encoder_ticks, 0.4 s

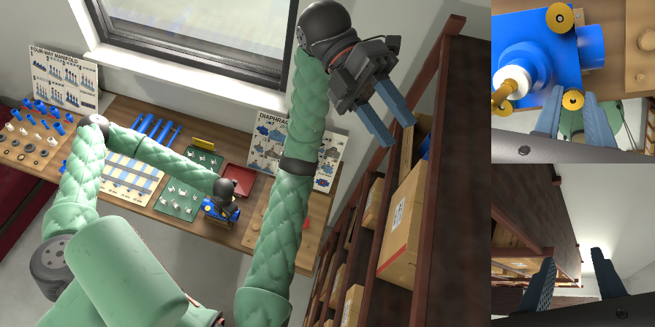R joints 86 -10 -2 106 40 89 73, 423 -305 1091, -63 -76 -13, 4 -19 98, 40. L joints 76 39 -110 118 -115 71 -110, 583 99 117, 0 0 -100, -27 -96 0, 23. Torso joints 845. Base. Camera 46 -250 1482, 49 23 -84, 44 -90 1
3028,1938,2025,3253,2502,3066,2876,40,2916,2495,798,3393,741,2855,792,23,845,0,0,2048

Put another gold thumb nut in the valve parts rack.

3029,1938,2025,3252,2502,3066,2876,40,2846,2511,883,3394,719,2911,1372,15,844,0,0,2048
